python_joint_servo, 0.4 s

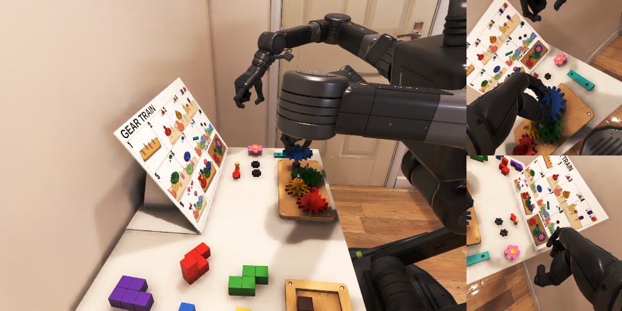R joints 131 67 -120 111 100 -48 1, 499 -261 903, 0 1 -100, 77 64 1, 29, tips 16 17 107, 16 77 108, 6 44 74, -10 40 66, -21 39 60. L joints 107 5 -97 125 56 -91 107, 350 -85 844, 0 0 -100, -96 26 0, 15, tips 15 -32 124, 24 -62 125, 5 -62 125, -10 -43 56, -22 -41 51. Torso joints 180. Base. Camera 460 637 1235, 10 -86 -50, -99 -9 -4
right.servo_j([2.289, 1.174, -2.087, 1.941, 1.753, -0.845, 0.011])
right.gripper.move(0.029)
right.move_thumb(0.016, 0.017, 0.107)
right.move_index(0.016, 0.077, 0.108)
right.move_middle(0.006, 0.044, 0.074)
right.move_ring(-0.010, 0.040, 0.066)
right.move_little(-0.021, 0.039, 0.060)
left.servo_j([1.859, 0.079, -1.694, 2.182, 0.984, -1.588, 1.874])
left.gripper.move(0.015)
left.move_thumb(0.015, -0.032, 0.124)
left.move_index(0.024, -0.062, 0.125)
left.move_middle(0.005, -0.062, 0.125)
left.move_ring(-0.010, -0.043, 0.056)
left.move_little(-0.022, -0.041, 0.051)
torso.move(0.180)
base.move(0.000, 0.000, 0.000)

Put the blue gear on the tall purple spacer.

right.servo_j([2.289, 1.175, -2.087, 1.942, 1.754, -0.844, 0.010])
right.move_thumb(0.016, 0.017, 0.106)
right.move_index(0.016, 0.078, 0.108)
right.move_ring(-0.010, 0.040, 0.065)
right.move_little(-0.021, 0.039, 0.059)
left.servo_j([1.849, 0.078, -1.704, 2.182, 0.967, -1.582, 1.876])
left.gripper.move(0.000)
left.move_thumb(0.017, -0.054, 0.116)
left.move_index(0.022, -0.050, 0.121)
left.move_middle(0.005, -0.052, 0.120)
left.move_little(-0.021, -0.041, 0.051)
